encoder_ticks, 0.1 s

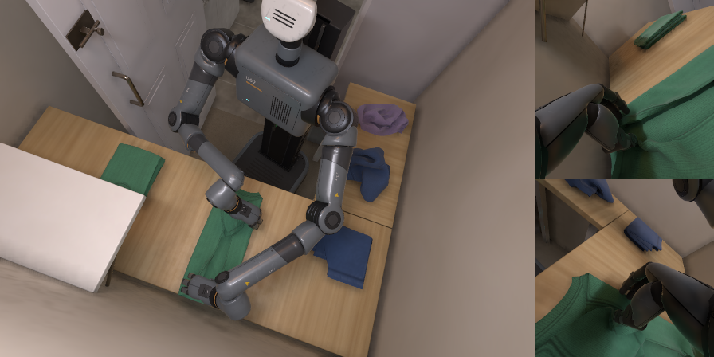R joints 42 14 -52 106 60 -84 -26, 416 131 848, 2 -9 -100, -22 97 -10, 31, tips 17 23 124, 26 71 125, 6 71 125, -15 71 121. L joints 55 39 -44 63 98 -62 -55, 694 138 837, 5 -14 -99, -31 94 -15, 39, tips 16 -19 124, 26 -75 125, 6 -75 124, -15 -75 121. Torso joints 607. Base. Camera 607 248 1887, -32 -12 -94, -56 82 8
2525,2213,1459,3253,2731,1092,1756,31,17,23,124,26,71,125,6,71,125,-15,71,121,2673,2490,1553,2761,3166,1348,1420,39,16,-19,124,26,-75,125,6,-75,124,-15,-75,121,607,0,0,2048

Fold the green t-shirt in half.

2521,2204,1465,3251,2738,1104,1753,37,17,19,124,26,74,125,6,75,125,-15,75,121,2688,2498,1535,2762,3147,1326,1445,40,16,-19,124,26,-75,125,6,-75,124,-15,-75,121,607,0,0,2048
